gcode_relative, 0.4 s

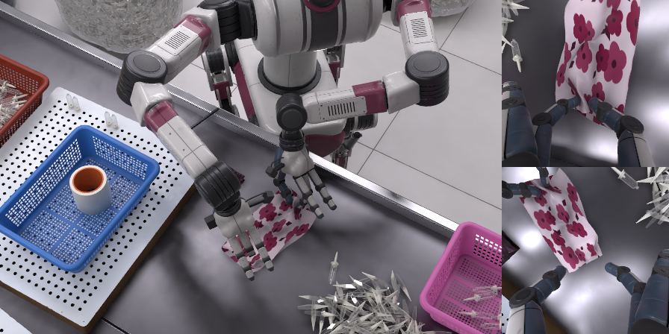R 743 -305 105, 0 21 -98, 98 17 3, 60, tips 0 -39 145, 23 103 129, 0 38 146, -23 102 129. L 627 -154 23, 46 -6 -89, -73 -59 -34, 12, tips 0 14 144, 23 -97 134, 0 -15 147, -23 -100 131. Camera 1616 -485 1647, -56 13 -82, 23 97 0

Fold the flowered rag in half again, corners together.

T1 G91 G1 X0.0 Y0.0 Z0.0 A0.0 B0.0 C0.0 S60.2
T2 G91 G1 X2.9 Y0.8 Z-3.2 A-6.4 B9.1 C-4.2 S18.7
T2 M100 (thumb) 0.0 1.5 0.6
T2 M100 (index) 0.0 -0.4 0.2
